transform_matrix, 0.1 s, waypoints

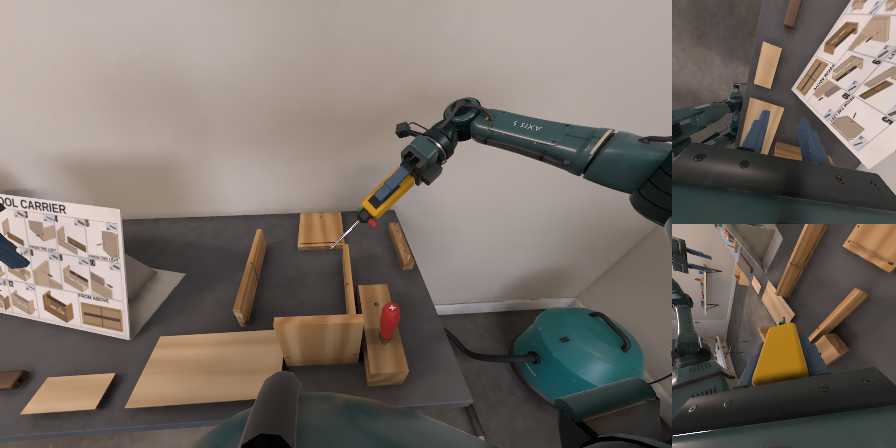R 492 -191 285, -20 76 -62, 56 -43 -71, 42. L 416 411 282, -1 0 -100, 100 -4 -1, 40. Base. Head -11 40. Camera 113 -17 555, 75 -15 -64, -20 -98 0
right matrix: 0.802 0.561 -0.202 0.492 0.489 -0.425 0.761 -0.191 0.341 -0.710 -0.616 0.285; gripper: 0.042
left matrix: 0.043 0.999 -0.006 0.416 0.999 -0.043 -0.003 0.411 -0.003 -0.006 -1.000 0.282; gripper: 0.040
base: 0.000 0.000 0.000
head: -0.198 0.699

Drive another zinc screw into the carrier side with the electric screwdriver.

right matrix: 0.762 0.611 -0.214 0.498 0.548 -0.432 0.717 -0.196 0.346 -0.663 -0.664 0.282; gripper: 0.032
left matrix: 0.043 0.999 -0.006 0.415 0.999 -0.043 -0.003 0.410 -0.003 -0.006 -1.000 0.282
head: -0.196 0.700
